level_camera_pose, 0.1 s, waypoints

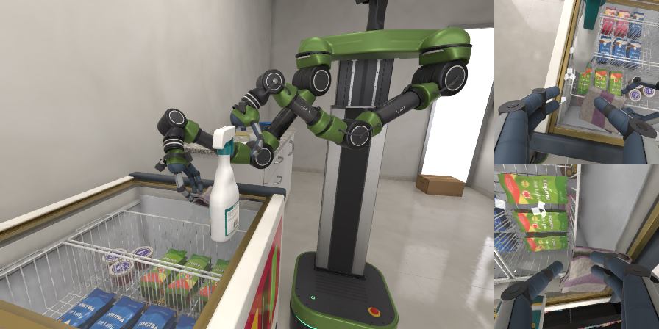R -170 280 699, 37 93 6, 14 -12 98, 41, tips 0 -29 146, 12 28 147, -12 28 146. L -13 140 673, -6 90 -43, -98 3 19, 50, tips 0 34 145, 12 -32 147, -12 -33 147. Camera 1163, 0 25 97, 100 -1 0
R458570425537593506514488598041t500500500i500500500m500500500 L497535418494590457402503519050t500500500i500500500m500500500

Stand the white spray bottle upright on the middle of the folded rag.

R454568423537593505513489599040i500499500m500499500 L496515416490594467405500530051t500501500i500499500
